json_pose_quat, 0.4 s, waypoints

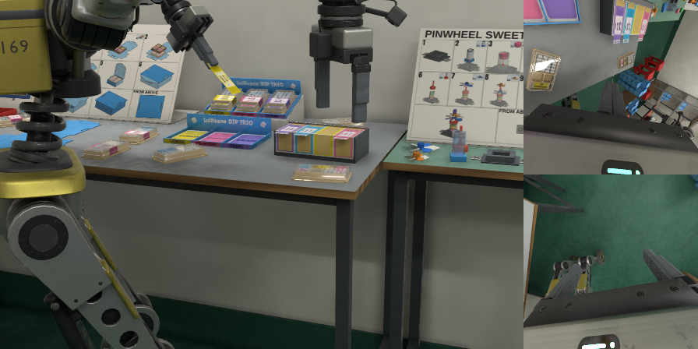R 378 -411 223, 0 0 -100, 0 -100 0, 110. L 360 196 220, 34 -57 -75, 40 -63 66, 0. Base. Camera -109 -1360 435, 34 90 -29, 93 -36 -2
{"right": {"position": [0.378, -0.411, 0.223], "rotation": [0.001, -1.000, 0.000, 0.000], "gripper": 0.110}, "left": {"position": [0.360, 0.196, 0.220], "rotation": [0.343, 0.899, 0.255, 0.092], "gripper": 0.000}, "base": [0.000, 0.000, 0.000]}

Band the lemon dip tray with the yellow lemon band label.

{"right": {"rotation": [0.000, -1.000, 0.000, 0.000]}, "left": {"position": [0.265, 0.229, 0.116], "rotation": [0.355, 0.927, 0.116, 0.035]}}
